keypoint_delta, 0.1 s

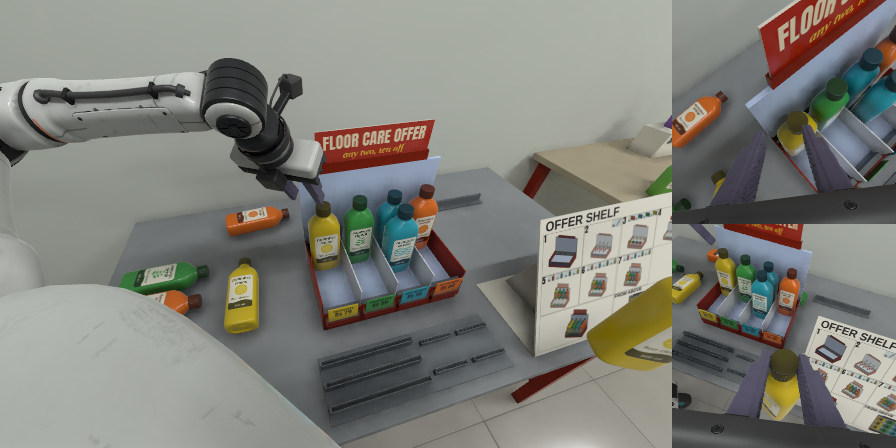R 409 205 159, -35 67 65, 88 1 47, 32. L -59 307 428, 18 84 51, 95 -1 -31, 46. Base. Head 36 42. Camera 591, 0 67 74, 100 0 0

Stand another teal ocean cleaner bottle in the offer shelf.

R500498499528500516471500486 L455508528504508478512504495 B500500500 E500500
